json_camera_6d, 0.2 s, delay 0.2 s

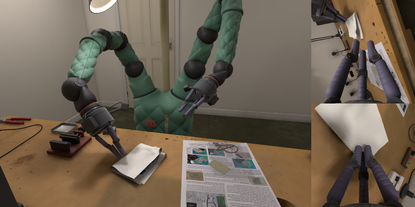R -103 150 527, 60 79 -8, 60 -51 -62, 7. L 108 33 655, -68 70 -24, 19 48 85, 18. Camera 1120, -4 -93 -36
{"right": {"position": [-0.103, 0.150, 0.527], "rotation": [0.528, -0.326, 0.784, 0.599, -0.512, -0.616], "gripper": 0.007}, "left": {"position": [0.108, 0.033, 0.655], "rotation": [-0.709, -0.533, 0.461, 0.193, 0.482, 0.855], "gripper": 0.018}}

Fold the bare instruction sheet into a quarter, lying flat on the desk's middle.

{"right": {"position": [-0.096, 0.168, 0.530], "rotation": [0.529, -0.324, 0.784, 0.599, -0.512, -0.616], "gripper": 0.009}, "left": {"position": [0.108, 0.033, 0.655], "rotation": [-0.709, -0.533, 0.461, 0.193, 0.481, 0.855], "gripper": 0.018}}
